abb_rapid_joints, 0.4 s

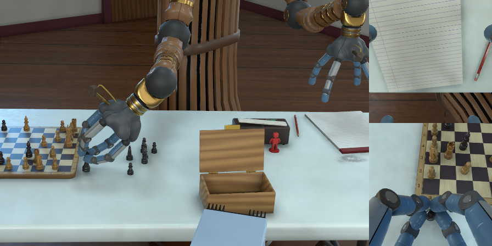R joints 81 22 -31 76 -33 -87 -145, 253 -916 64, -47 -52 -71, -19 85 -50, 13, tips 0 -15 175, 12 0 174, 4 18 176, -18 -3 176. L joints -33 23 -2 92 1 -115 125, 578 -104 128, 0 0 -100, 0 -100 0, 195, tips 0 110 179, 110 0 179, 0 -110 179, -110 0 179. Torso joints 436. Camera 1402 -1882 811, -59 70 -40, 75 65 4
T_ROB_R: MoveAbsJ [81.3,21.9,-30.7,76.1,-33.1,-86.8,-145.3], vmax, fine, tool0;
T_ROB_R: g_MoveTo 12.8;
T_ROB_R: Set_thumb [0.0,-14.8,175.3];
T_ROB_R: Set_index [12.1,-0.1,173.9];
T_ROB_R: Set_middle [3.6,17.6,176.3];
T_ROB_R: Set_ring [-17.7,-3.3,176.2];
T_ROB_L: MoveAbsJ [-33.5,22.7,-1.6,92.2,0.7,-114.9,125.2], vmax, fine, tool0;
T_ROB_L: g_MoveTo 195.4;
T_ROB_L: Set_thumb [0.0,109.8,178.8];
T_ROB_L: Set_index [109.9,0.0,178.8];
T_ROB_L: Set_middle [0.0,-109.9,178.8];
T_ROB_L: Set_ring [-109.8,0.0,178.8];
Set_torso [435.5];

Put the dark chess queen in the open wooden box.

T_ROB_R: MoveAbsJ [81.5,22.2,-30.1,81.4,-33.0,-91.0,-149.0], vmax, fine, tool0;
T_ROB_R: g_MoveTo 0.0;
T_ROB_R: Set_thumb [0.0,-15.0,175.3];
T_ROB_R: Set_index [11.1,-0.1,173.4];
T_ROB_R: Set_middle [-0.2,12.1,173.7];
T_ROB_R: Set_ring [-12.2,0.2,173.7];
